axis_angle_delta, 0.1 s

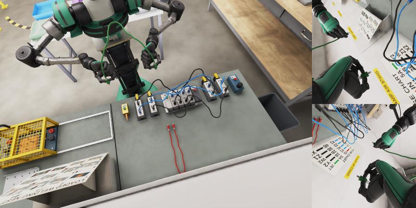R 526 -119 412, 98 -14 12, 14 99 0, 3, tips 18 33 107, 19 57 108, 6 46 63, -10 43 56, -22 42 51. L 556 128 411, 99 13 4, -13 99 0, 2, tips 18 -34 106, 18 -58 108, 6 -45 62, -10 -43 56, -22 -41 51. Base. Camera 1040 -33 992, -45 11 -89, 42 90 -9

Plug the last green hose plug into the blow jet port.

right position: 0.1 -0.1 0.0; rotation: 0.77 0.54 0.34 0.1; gripper: 0.0; thumb: 0.1 0.8 -0.4; index: 0.1 -0.7 -0.4; middle: 0.0 0.0 0.0; ring: 0.0 -0.1 0.1; little: 0.0 0.0 0.0
left position: 0.1 -0.1 0.0; rotation: 0.44 0.86 0.24 0.1; gripper: 0.0; thumb: 0.1 -1.5 -0.8; index: 0.4 1.7 -1.2; middle: 0.0 0.0 0.0; ring: 0.0 0.0 0.0; little: 0.1 0.1 0.1
base: -0.5 1.9 -0.1
